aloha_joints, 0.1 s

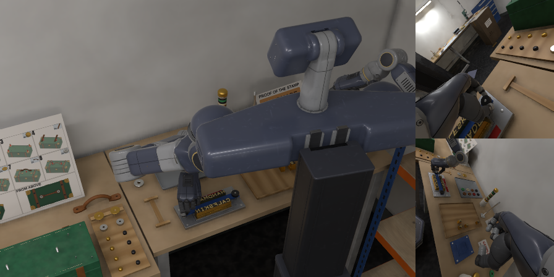R joints 87 71 -74 108 97 -80 -33, 400 -297 1106, 0 0 -100, 62 78 0, 20, tips 17 22 106, 17 71 107, 6 44 75, -10 40 66, -22 39 60. L joints 48 58 -112 79 80 -102 -151, 307 252 840, -7 2 -100, 97 -23 -7, 9, tips 20 -31 124, 15 -65 125, 7 -45 63, -10 -43 56, -22 -42 51. Torso joints 686. Base. Camera -804 438 2147, 73 -17 -66, -23 -97 0
[0.832, 1.012, -1.957, 1.381, 1.391, -1.776, -2.637, 0.10, 0.020, -0.031, 0.124, 0.015, -0.065, 0.125, 0.007, -0.045, 0.063, -0.010, -0.043, 0.056, -0.022, -0.042, 0.051, 1.518, 1.237, -1.288, 1.892, 1.689, -1.390, -0.582, 0.21, 0.017, 0.022, 0.106, 0.017, 0.071, 0.107, 0.006, 0.044, 0.075, -0.010, 0.040, 0.066, -0.022, 0.039, 0.060, 0.686, 0.000, 0.000, 0.000]

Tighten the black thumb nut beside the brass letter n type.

[0.805, 1.020, -1.978, 1.403, 1.365, -1.783, -2.676, 0.00, 0.015, -0.067, 0.106, 0.023, -0.024, 0.103, 0.007, -0.045, 0.063, -0.011, -0.042, 0.057, -0.022, -0.042, 0.051, 1.519, 1.236, -1.288, 1.892, 1.689, -1.390, -0.583, 0.21, 0.017, 0.023, 0.106, 0.017, 0.071, 0.107, 0.006, 0.044, 0.075, -0.010, 0.040, 0.067, -0.021, 0.039, 0.060, 0.686, 0.000, 0.000, 0.000]
